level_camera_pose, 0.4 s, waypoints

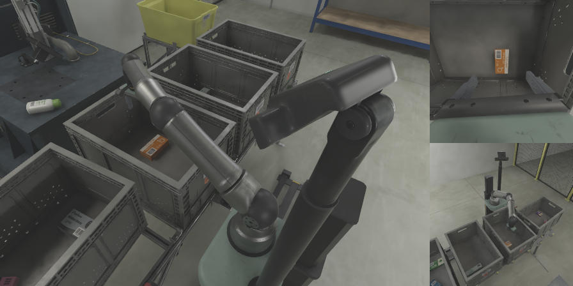R -298 741 903, 0 100 0, -90 0 44, 110. Base. Camera 1047, 2 72 69, 100 -3 0
R426685476500600500410500544110 B500500500

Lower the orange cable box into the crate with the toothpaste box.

R429720485500600500414500552110
